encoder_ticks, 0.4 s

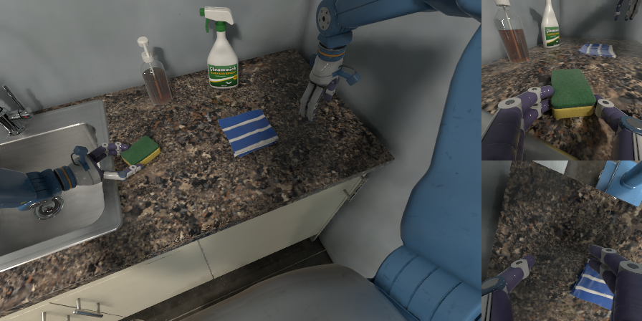R joints 141 31 85 -32 -59 -116, 550 -430 136, -8 -4 -100, -41 91 -1, 83, tips 0 -50 146, 12 49 147, -12 49 147. L joints 101 11 71 90 -66 -64, 672 104 24, 36 -87 -33, -93 -36 -7, 56, tips 0 53 145, 12 -20 147, -12 -20 147. Torso joints 790. Camera 147 -28 631, 52 -22 -82, -38 -92 1
3652,2398,3013,1685,1381,732,83,0,-50,146,12,49,147,-12,49,147,3197,2169,2862,3076,1297,1320,56,0,53,145,12,-20,147,-12,-20,147,790

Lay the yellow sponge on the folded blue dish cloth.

3652,2398,3013,1685,1381,732,83,0,-50,146,12,50,147,-12,49,147,3202,2169,2865,3075,1298,1322,38,0,51,145,12,-12,147,-12,-13,147,790
